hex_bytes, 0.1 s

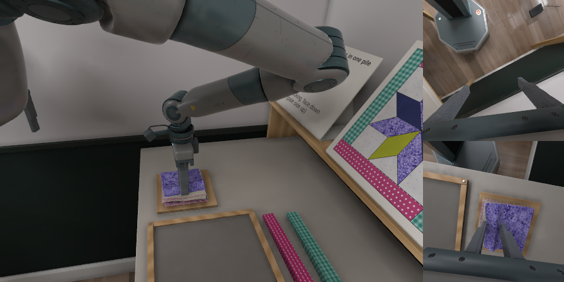R -79 546 655, -1 100 1, -22 -1 98, 35. L -604 405 767, 0 100 0, -99 0 15, 128. Base. Camera 598, 1 51 86, 100 -1 0

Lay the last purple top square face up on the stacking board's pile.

7E280B7D38037F3800B9C800800800800800800000800800800
